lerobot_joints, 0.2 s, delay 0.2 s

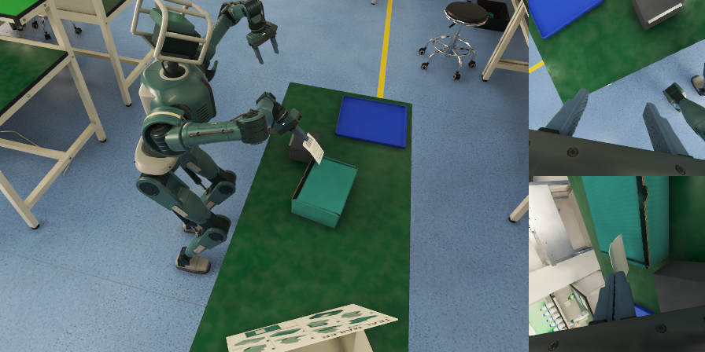R joints 111 11 -113 109 -125 86 27, 518 -38 187, 76 -20 -62, -59 16 -79, 0. L joints 119 70 -74 126 107 -108 9, 346 280 341, 34 0 -94, -72 -64 -26, 70. Torso joints 330. Base. Camera 425 -1138 1215, -4 65 -76, 100 8 3
{"right_j1.pos": 111.4, "right_j2.pos": 11.4, "right_j3.pos": -113.2, "right_j4.pos": 108.8, "right_j5.pos": -124.5, "right_j6.pos": 86.4, "right_j7.pos": 27.4, "right_grip.pos": 0, "left_j1.pos": 119.1, "left_j2.pos": 70.0, "left_j3.pos": -74.2, "left_j4.pos": 126.0, "left_j5.pos": 107.5, "left_j6.pos": -107.6, "left_j7.pos": 9.0, "left_grip.pos": 64, "t1.pos": 330.4, "forward.pos": 0.0, "left.pos": 0.0, "turn_left.pos": 0.0}

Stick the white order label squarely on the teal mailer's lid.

{"right_j1.pos": 112.0, "right_j2.pos": 22.6, "right_j3.pos": -118.2, "right_j4.pos": 107.0, "right_j5.pos": -128.0, "right_j6.pos": 78.6, "right_j7.pos": 21.1, "right_grip.pos": 0, "left_j1.pos": 119.0, "left_j2.pos": 70.0, "left_j3.pos": -74.2, "left_j4.pos": 126.1, "left_j5.pos": 107.4, "left_j6.pos": -107.6, "left_j7.pos": 9.0, "left_grip.pos": 64, "t1.pos": 331.0, "forward.pos": 0.2, "left.pos": 0.0, "turn_left.pos": 0.0}
